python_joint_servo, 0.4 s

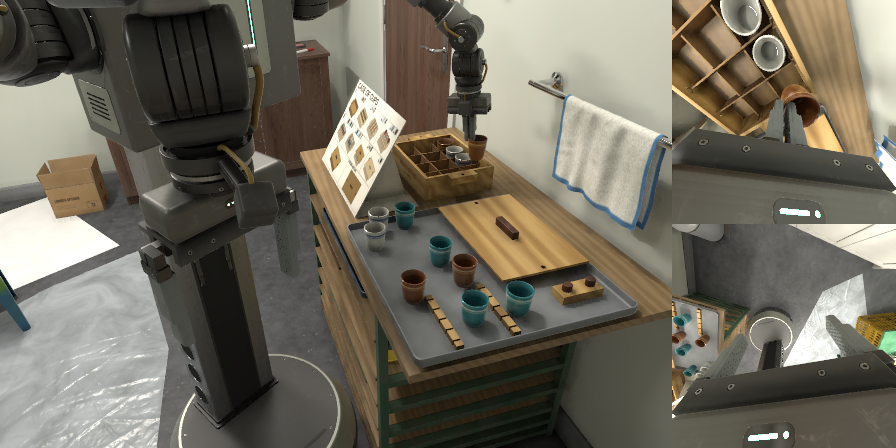R joints 113 34 -107 97 -84 18 151, 543 -275 431, 0 0 -100, 0 -100 0, 110. L joints 81 102 -125 83 -41 7 -3, 187 746 161, 10 2 -99, 97 23 10, 5. Torso joints 883. Base. Camera 863 -449 718, -62 58 -53, 71 70 -7
right.servo_j([1.969, 0.594, -1.874, 1.691, -1.459, 0.317, 2.636])
right.gripper.move(0.110)
left.servo_j([1.422, 1.785, -2.180, 1.456, -0.719, 0.117, -0.052])
left.gripper.move(0.005)
torso.move(0.883)
base.move(0.000, 0.000, 0.000)

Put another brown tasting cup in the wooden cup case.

right.servo_j([1.958, 0.597, -1.876, 1.697, -1.450, 0.305, 2.641])
left.servo_j([1.354, 1.670, -2.384, 1.379, -0.447, 0.179, 0.055])
left.gripper.move(0.000)
torso.move(0.889)
